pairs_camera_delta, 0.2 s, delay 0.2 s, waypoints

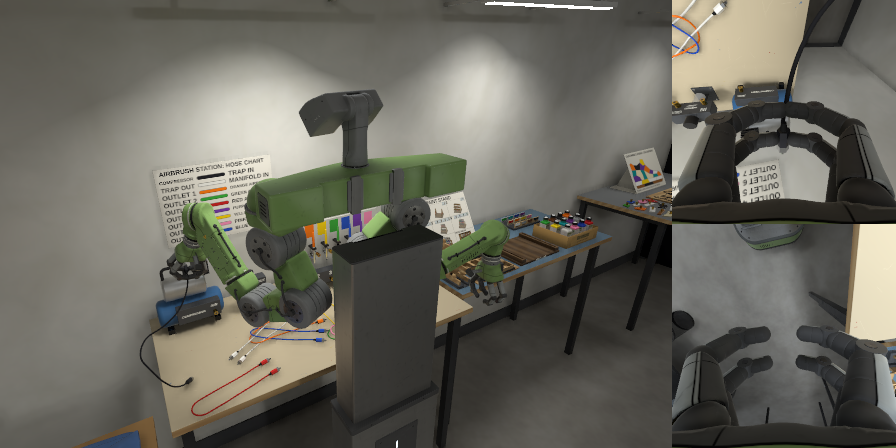R 516 262 1377, 2 92 39, -34 -36 87, 25, tips 18 -20 131, 18 21 131, -18 20 131, -18 -21 131. L -479 164 1276, -36 73 58, -84 2 -54, 0, tips 19 6 130, 18 -4 130, -18 -13 130, -18 12 130. Base. Camera 982, -3 -92 -39

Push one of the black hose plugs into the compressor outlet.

R: position x=+0 y=+0 z=+0 grip=+1 thumb thumb_x=+0 thumb_y=+0 thumb_z=+0 index index_x=+0 index_y=+0 index_z=+0 middle middle_x=+0 middle_y=+0 middle_z=+0 ring ring_x=+0 ring_y=+0 ring_z=+0 | L: position x=+24 y=+39 z=+41 rotation rx=-4.3 ry=+3.5 rz=-8.1 thumb thumb_x=-1 thumb_y=-16 thumb_z=-13 index index_x=+0 index_y=+23 index_z=-19 middle middle_x=+0 middle_y=+24 middle_z=-17 ring ring_x=+0 ring_y=-25 ring_z=-18 | base forward=+0 left=+0 turn_left=+0.0
